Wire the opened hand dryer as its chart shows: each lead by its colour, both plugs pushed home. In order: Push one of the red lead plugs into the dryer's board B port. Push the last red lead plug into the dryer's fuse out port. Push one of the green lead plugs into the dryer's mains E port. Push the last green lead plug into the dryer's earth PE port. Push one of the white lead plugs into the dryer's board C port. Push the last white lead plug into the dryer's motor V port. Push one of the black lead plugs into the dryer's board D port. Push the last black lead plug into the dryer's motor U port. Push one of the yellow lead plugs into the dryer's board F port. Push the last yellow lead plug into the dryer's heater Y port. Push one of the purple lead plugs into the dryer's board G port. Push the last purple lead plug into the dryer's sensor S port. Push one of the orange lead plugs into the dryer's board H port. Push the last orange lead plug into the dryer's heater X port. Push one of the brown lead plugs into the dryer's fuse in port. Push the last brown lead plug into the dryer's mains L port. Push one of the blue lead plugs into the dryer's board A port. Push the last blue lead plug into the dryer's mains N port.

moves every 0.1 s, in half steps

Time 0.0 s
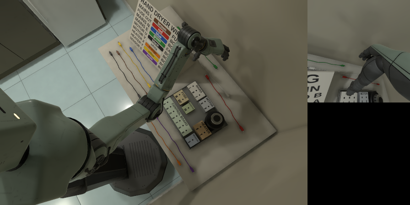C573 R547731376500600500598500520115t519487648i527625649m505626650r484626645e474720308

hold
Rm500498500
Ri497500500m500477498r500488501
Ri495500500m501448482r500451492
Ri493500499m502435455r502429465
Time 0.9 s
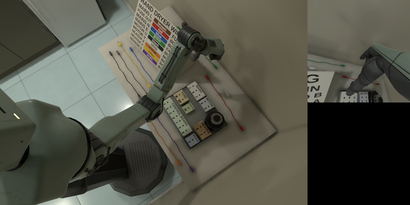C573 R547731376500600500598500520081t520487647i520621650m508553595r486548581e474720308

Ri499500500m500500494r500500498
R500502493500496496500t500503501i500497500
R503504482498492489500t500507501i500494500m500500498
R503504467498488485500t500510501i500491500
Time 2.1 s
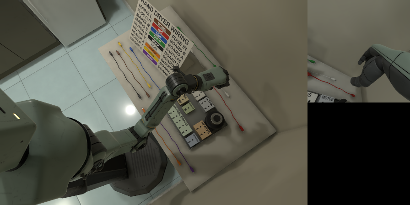C573 R555722334545589500583458537035t520517649i520589650m508552589r486548580e456737277

R533440412495504473500t500510500i501489500
R535438420495506473500t500510500i501489500
R538440428495506473500t500510500i501494500
R534448437493506476500t500511500i500495500
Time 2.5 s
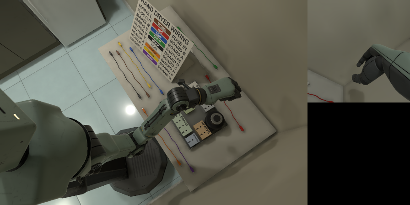C573 R563708317562578495574443536018t520528649i521578650m508552589r486548580e454739271

R529454444495508480500t500504499i500495499
R522458456494506483500t501516496i502482495m500500497r500501497
R516464465492504484500t500502500i499500500m499500500r500501500
R509476476495502489500t500501500i500501500m500500501
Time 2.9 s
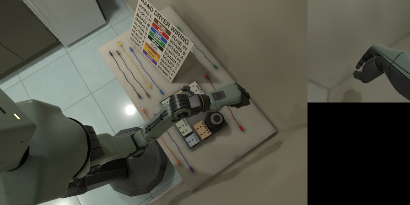C573 R568700308571570489568436537003t520539648i522569649m508552588r486549579e455739269

Rt501508498i501495498m500500499r500500499
R502498499t499499501i499504501m500500501r500499501
hold
Rt499494502
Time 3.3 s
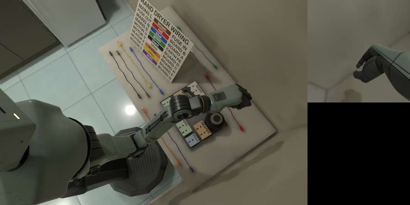C573 R568699307572569489567436537005t520539648i521572649m508552589r486548580e455739269

B498500503
B493500510
Ri500501500 B487500520
R494498501 B480499530
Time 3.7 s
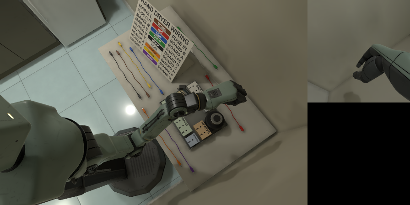C573 R564700311572569491567436539008t519536649i521575650m508553590r486548580e452739269

B474499539
B469499545
R497498499 B465498552
B461498558
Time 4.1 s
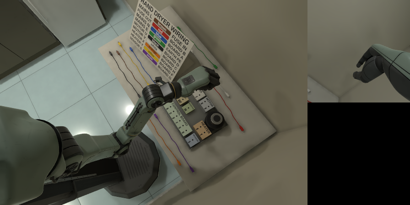C573 R537699330572569503559436549009t519536649i521575650m508553590r486548580e437739271

B458498560
R497498499 B457498562
B457497564
B458497563
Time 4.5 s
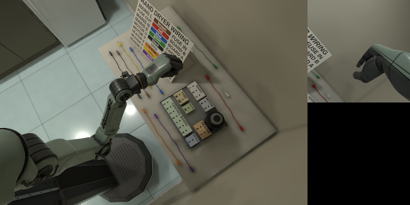C573 R502699347570569517549436559009t519536649i521575650m508553590r486548580e415739269

B460498558
B463498553
B467498549
B471498542
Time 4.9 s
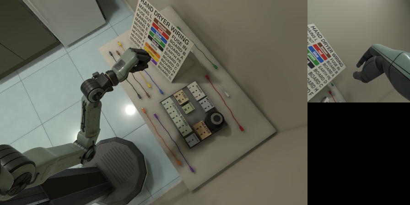C573 R471699355567569528538436566009t519536649i521575650m508553590r486548580e397739264

B477499533
R504502500500500500500 B483499523
B490499514
R507502500 B497500507
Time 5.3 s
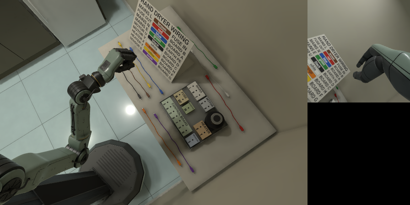C573 R459699356565569532534436568009t519536649i521575650m508553590r486548580e389739260

B503500506
B509500511
B515500519
R499500503 B521500527
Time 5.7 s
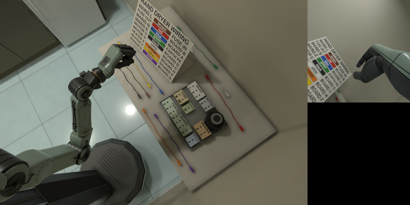C573 R457699363564569534532436570009t519536649i521575650m508553590r486548580e390739263

B526500534
R500502504 B531501541
B535501547
B540502551
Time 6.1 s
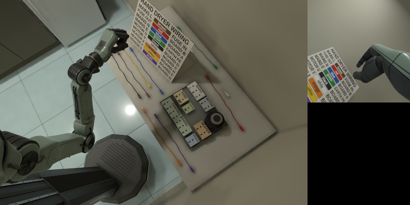C573 R449699384559569542523436573009t519536649i521575650m508553590r486548580e394739276

R498500501 B544502556
B547503559
R499502503 B550503563
B552503564
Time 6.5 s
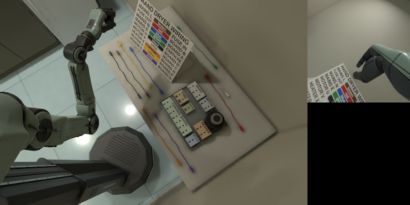C573 R432699413551569552509436576009t519536649i521575650m508553590r486548580e398739296

B554503566
B555504568
B555504569
B555504566
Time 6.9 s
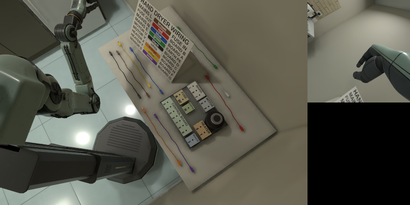C573 R407699442539569561493436576009t519536649i521575650m508553590r486548580e398739320

B554504564
B552504563
B550503560
B547503555
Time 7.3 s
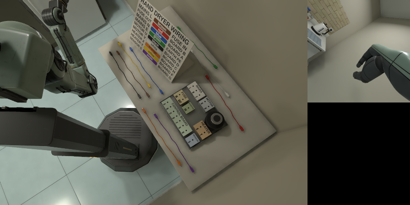C573 R379699464526569568479436574009t519536649i521575650m508553590r486548580e393739343

B544503553
B540502548
B535502541
B530502537
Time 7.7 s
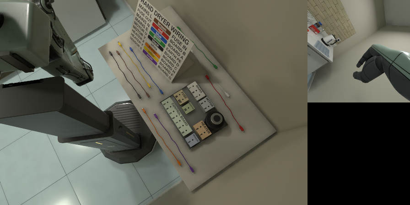C573 R357699476517569570469436570009t519536649i521575650m508553590r486548580e386739360

R502498496 B526502530
B520501522
B514501516
R503498498 B509501511
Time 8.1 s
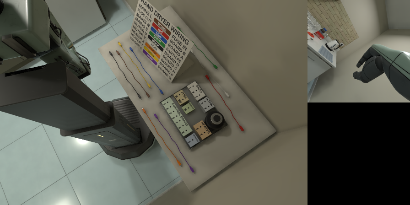C573 R343699481511569572464436568009t519536649i521575650m508553590r486548580e382739368

hold
B500501499
B499501495
B500501491
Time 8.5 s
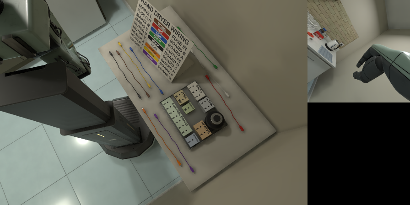C573 R345699482512569572464436568009t519536649i521575650m508553590r486548580e382739369

B500501486
B500501481
B500501476
R503498501 B500501472
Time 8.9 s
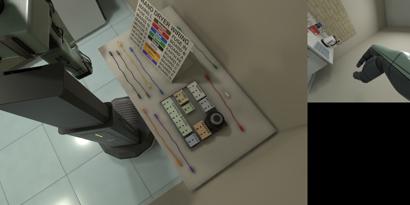C573 R355699485517569571469436570009t519536649i521575650m508553590r486548580e384739370

B500501468
B500501464
R500502500 B501501460
B501501457
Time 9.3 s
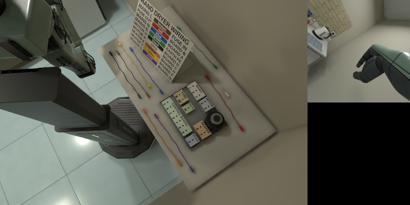C573 R373699489525569568477436573009t519536649i521575650m508553590r486548580e388739371

B501501453
B500501450
R502498499 B500501447
R502498499500502500500 B501501444
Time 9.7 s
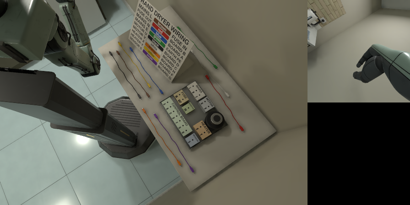C573 R398699490535569563489436576009t519536649i521575650m508553590r486548580e395739371

B501501442
B501501439
B501501437
R502500499 B501501435
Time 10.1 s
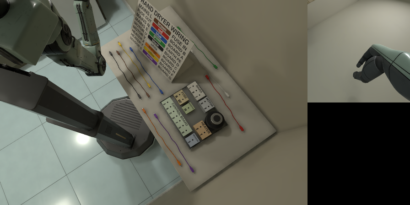C573 R429699487547569555504436577009t519536649i521575650m508553590r486548580e402739371

B501501433
B501501432
B501501431
B501501431
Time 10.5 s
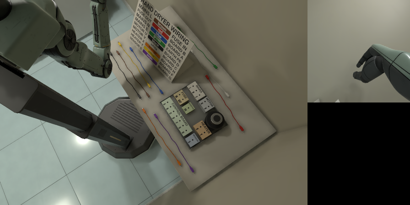C573 R461699477557569544520436574009t519536649i521575650m508553590r486548580e411739369

B502501430
B502501429
B501501429
B501501430
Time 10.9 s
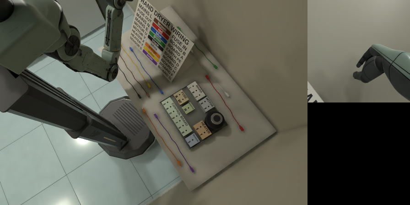C573 R491699459566569531536436568009t519536649i521575650m508553590r486548580e419739365

B502501431
B502502431
B501502431
B501502433
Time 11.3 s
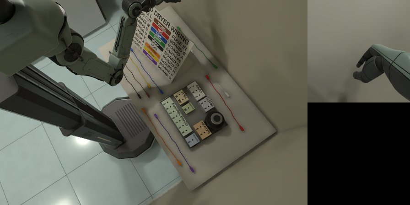C573 R513699439570569518548436560009t519536649i521575650m508553590r486548580e425739359

B502502436
B502502438
B502502439
B501502441
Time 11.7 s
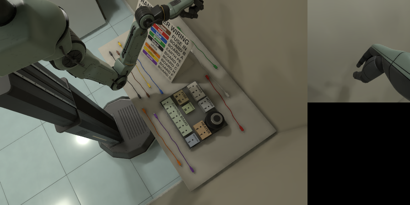C573 R534699412572569503559436549009t519536649i521575650m508553590r486548580e430739353

B501502443
B501502447
B501502451
B501502454
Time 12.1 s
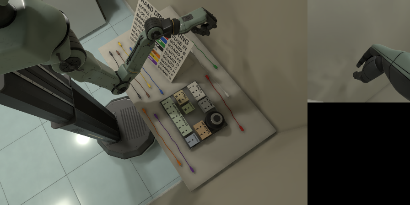C573 R545699389572569491566436539009t519536649i521575650m508553590r486548580e434739347

R499500503 B501502457
B501502460
B500502464
B500502468
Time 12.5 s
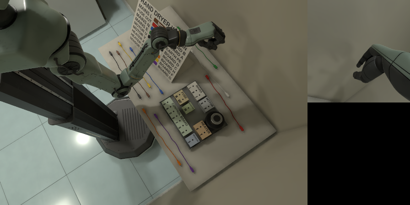C573 R551699371570569482571436530009t519536649i521575650m508553590r486548580e436739343

B501502472
B501502476
B500502480
B500502485
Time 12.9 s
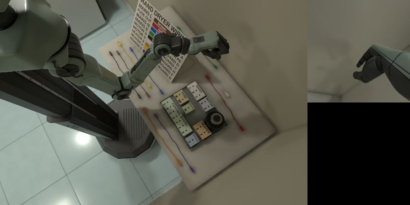C573 R554699360569569478572436525009t519536649i521575650m508553590r486548580e437739340

R497500502 B500502489
B500502493
hold
hold
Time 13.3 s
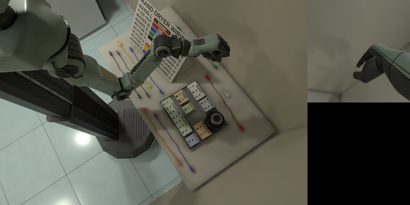C573 R554699358569569476573436524009t519536649i521575650m508553590r486548580e437739339

hold
hold
B500500500
R500506500
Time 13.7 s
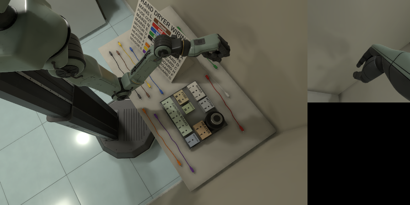C573 R554699358569569476573436524009t519536649i521575650m508553590r486548580e437739339

R500520500e499518498
R500532500e503536501
R500534500e506540501
R500526500e503528501
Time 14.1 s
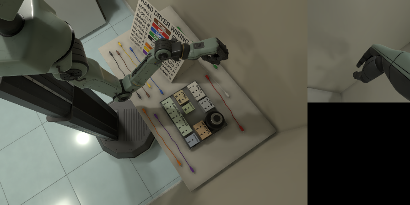C573 R554706357568569476573436524009t519536649i521575650m508553590r486548580e437745339

hold
hold
hold
hold
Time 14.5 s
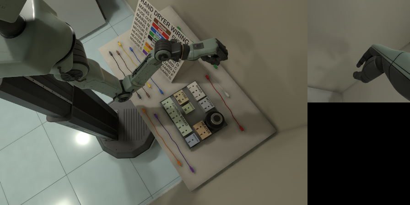C573 R554707358569569476573436524009t519536649i521575650m508553590r486548580e437746339

hold
R505516492494500501500
R507532484485498502500
R512548474480498505500
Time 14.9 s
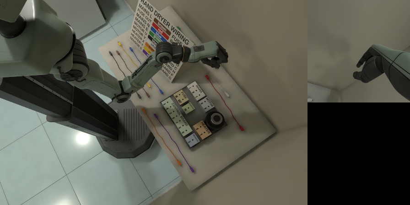C573 R555711355568568472574439530009t519536649i521575650m508553590r486548580e435747338

R518562468477500509500
R528580462480502513500
R537594456479504515500
R542600446478506518500
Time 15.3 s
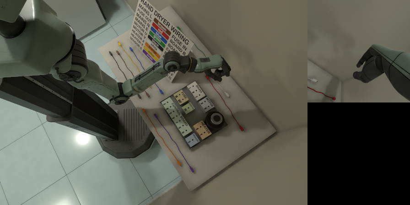C573 R560727347561569461579451536009t519536649i521575650m508553590r486548580e433747336

R542598439480506517500
R544594431482504516500
R548590426483504518500
R555586426484506519500
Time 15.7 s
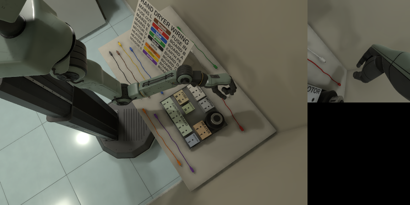C573 R570748331550570449586468539009t519536649i521575650m508553590r486548580e437746334

R561584427485506518500
R563582424485504518500
R561574420485504518500
R561558420488502519500
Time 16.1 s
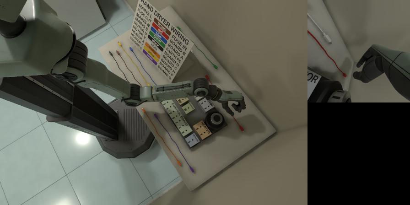C573 R583767314537570439591485538009t519536649i521575650m508553590r486548580e451743332

R562546425490500518500
R552538433492500514500
R538538444495500510500
R523540465497500507500
